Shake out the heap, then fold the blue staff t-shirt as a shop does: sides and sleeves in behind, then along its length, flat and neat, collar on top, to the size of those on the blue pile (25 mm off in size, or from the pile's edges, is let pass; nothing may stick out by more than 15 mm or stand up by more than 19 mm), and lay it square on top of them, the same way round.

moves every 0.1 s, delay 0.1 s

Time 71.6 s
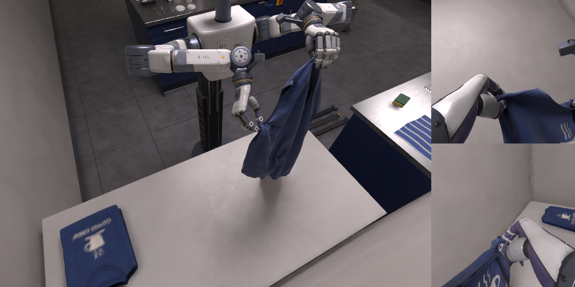C554 R538646371565562456438510422000t517548621i517562626m504555625r488551622l472553609e441616417 L578609401498565424492576564000t514451620i519442625m504441625r488448622l472445609e634623509

R501504501497495501500t502517491i503479492m500494497r500501500l500502500 Le502499504
Rt499500500i503488496m500500499r500506500l500506500 L500500501500501500500
Rt497488504i503497499m500504501r500508500l500507500 L500499500500501500500
R500501500t496483504i502500499m500508502r500508500l500507500
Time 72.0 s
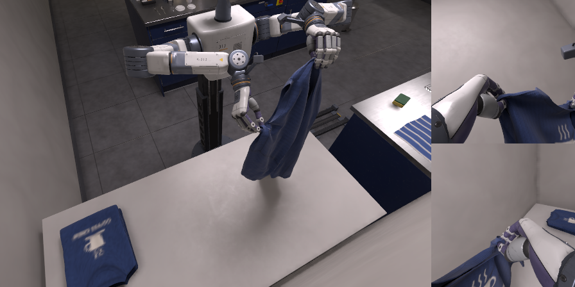C554 R539647372566561457442506419000t518547621i519562626m504554624r488553622l472555609e439617416 L578609401496564423494576564000t514451620i519442625m504441625r488448622l472445609e635623510

R500501500500499501500t496484502i501502499m500509501r500506500l500506500 L500499500500501500500
Rt497488500i501503499m500507500r500505500l500506500
Rt498491500i500504500r500505500l500505500 L500500501500501500500
R500500501499500500500t499492499i500507500m500504500r500506500l500506500 L500500501500501500500
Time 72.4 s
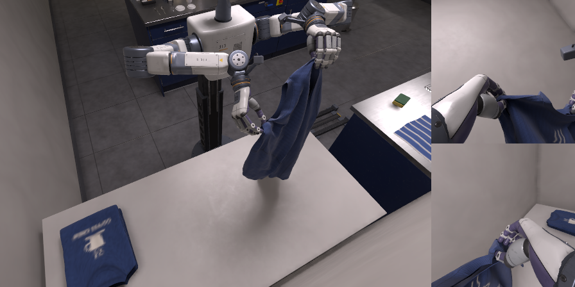C554 R539647372566562458443506418022t514526625i522563625m504565625r488563622l472565609e439617416 L578609401495564423495576564000t514451620i519442625m504441625r488448622l472445609e635623510

R500501501t501499500i500504500m500502500r500504500
R500501500t501500500i500504500m500504500r500505500l500505500 L500499500500501500500
Rt501502500
Rt500498500i500504500m500505500r500505500l500505500 L500500500500501500500
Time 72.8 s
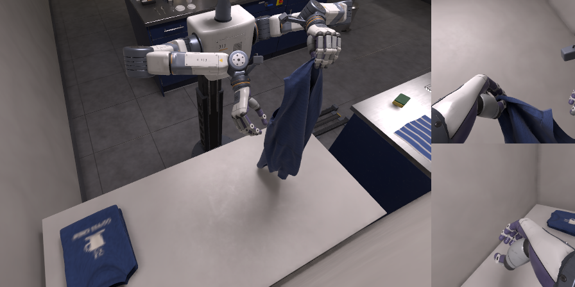C554 R538647372566562458443505418031t515523624i521569625m504569625r488569622l472571609e439617416 L578609401494564424496576564000t514451620i519442625m504441625r488448622l472445609e635623511

R500500500499499500500m500503500r500503500 L500500500500501500500
Rt500495500i500505500m500505500r500504500l500505500 L500500500500501500500
R500501501m500503500r500503500 L500499500500501500500
Rt501495500i500505500m500505500r500505500l500504500
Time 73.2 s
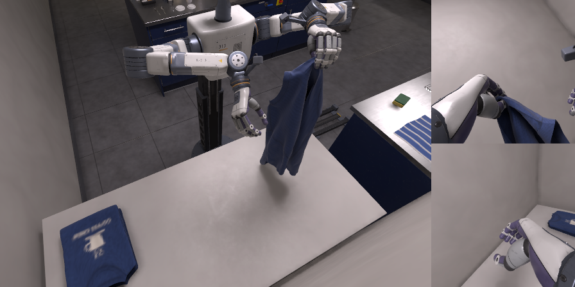C554 R539647372567561458443504418039t515520624i521574625m504574625r488574622l472577609e439617416 L578609401493564424497576564000t514451620i519442625m504441625r488448622l472445609e635623511

R500501500500500501500m500503500 L500500501500501500500
R499501500499499501500t500496500i500504500m500504500r500504500l500504500
R498501500496496502500 L500500500500503499500
R496501500493494503500t500497500i499503500m500503500r500503500l500503500 L500499500500504499500
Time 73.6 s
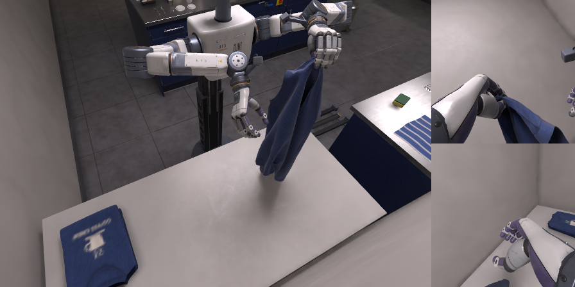C554 R538648372566562458444503417048t515515624i522578625m504579625r488579622l472581609e439617416 L578609401493564424498576565000t514451620i519442625m504441625r488448622l472445609e635624511

R493501500492492504500 L500499500500504499500
R490501500492491504500t500497500i500503500m500503500r500503500l500503500 L499499500499504499500
R486502499492492504500t500497500 L499499500499504499500
R483501499491492504500t500496500i500504500m500503500r500503500l500503500 L498498499500504499500
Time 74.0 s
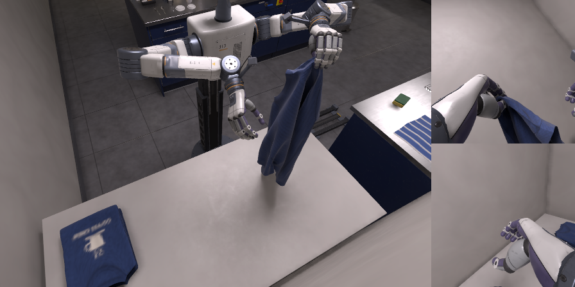C554 R535648372568561458454491412055t515512624i521582625m504582625r488582622l472585609e433619417 L578609401489564424503577564000t514451620i519442625m504441625r488448622l472445609e636624512

R481502499491492504500 L498498499500504499500
R478502500491491504500t500497500i500503500m500503500r500504500l501502500 L497498499500505499500
R475502499491491504500i500502500l501502500e467511516 L497499499500505499500
R473502498492492504500t500497500i500503500m500504500r500504500e466510519 L497498499500504499500
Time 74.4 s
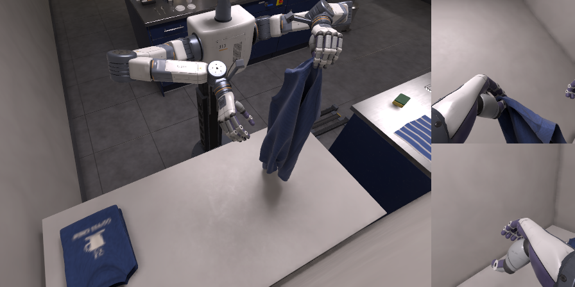C554 R527649371569559459465477409062t515508624i521585625m504585625r488586622l472588609e422624421 L577608400485564425508577564000t514451620i519442625m504441625r488448622l472445609e636624512

R472502499492492504500r500502500l500502499e466515520 L497497499499504499500
R470502499492491504500t500496500i500503500m500504500r500503500l500503499 L498497499499504499500
R468502499491492504500m500502500 L497498499500504499500
R467503498491492504500t500496500i500503500m500503500r500503500l499505498 L497498499500504499500
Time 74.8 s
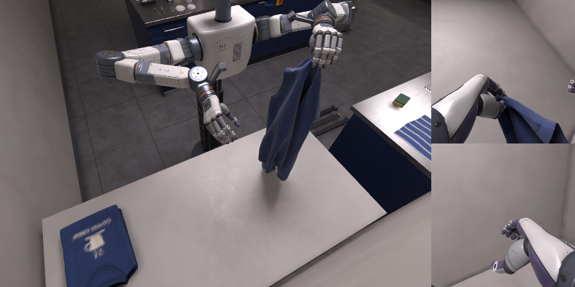C554 R516650370571558460478465409069t515505624i521589625m504589625r487590622l473590609e408630428 L576608400482564425512577563000t514451620i519442625m504441625r488448622l472445609e636624512

R466502498491492504500 L496498498500505499500
R465503498492491504500t500497500i500504500m500503500r500503500l500503499 L497497498500504499500
R465502499492491504500 L497497498500504499500
R466502498492492504500 L498497499499504499500
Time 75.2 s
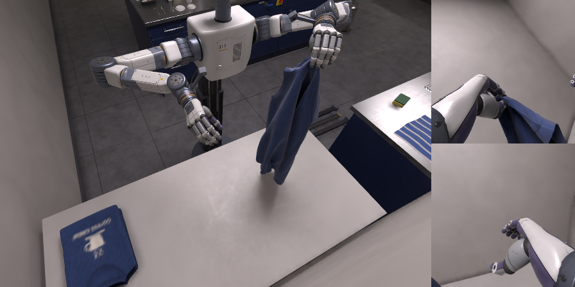C554 R502651369572558462491453412076t515501624i521592625m504592625r487593622l473592608e395644439 L574607399479564426517577562000t514451620i519442625m504441625r488448622l472445609e635624512

R478501499494495503500 Le499497501
R491501499 L499500500
hold
hold
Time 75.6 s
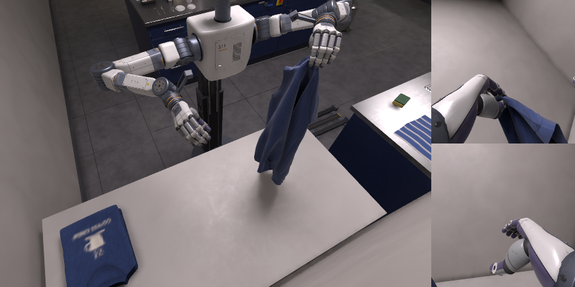C554 R494651369573557462498447415078t515501624i521593625m504593625r487593622l473595607e389654446 L573606399477564427519577561000t514451620i519442625m504441625r488448622l472445609e635623512

L501500500
hold
hold
hold
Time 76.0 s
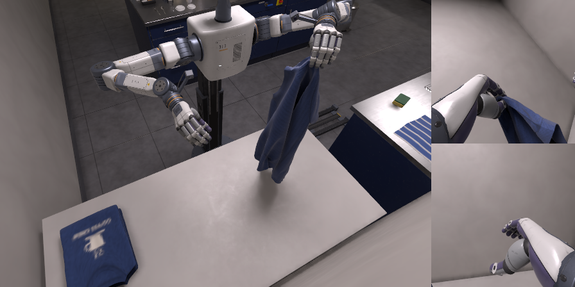C554 R495652369573557462498447415078t515501624i521593625m504593625r487593622l473595607e389654446 L574606398477564427519577561000t514451620i519442625m504441625r488448622l472445609e635623512

hold
hold
hold
hold
hold
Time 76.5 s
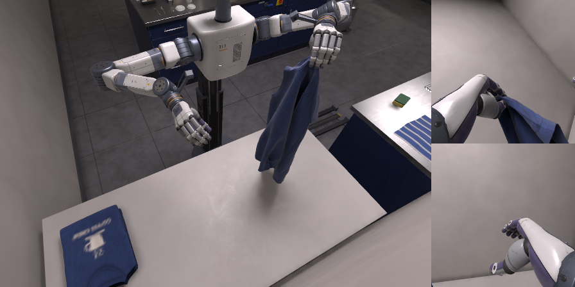C554 R495652369573557462498447415078t515501624i521593625m504593625r487593622l473595607e389654446 L574606398477564427519577561000t514451620i519442625m504441625r488448622l472445609e635623512

hold
hold
hold
hold
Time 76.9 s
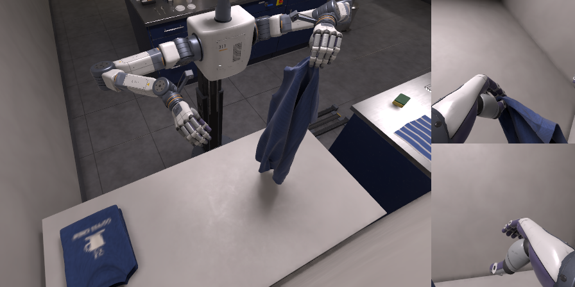C554 R495652369573557462498447415078t515501624i521593625m504593625r487593622l473595607e389654446 L574606399477564427519577561000t514451620i519442625m504441625r488448622l472445609e635623512

hold
hold
hold
hold
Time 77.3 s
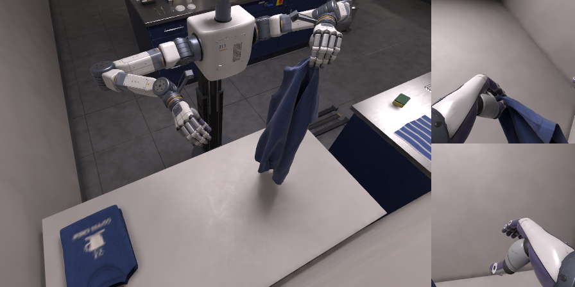C554 R495651369573557462498447415078t515501624i521593625m504593625r487593622l473595607e389654446 L574606399477564427519577561000t514451620i519442625m504442625r488448622l472445609e635623512

hold
hold
hold
hold
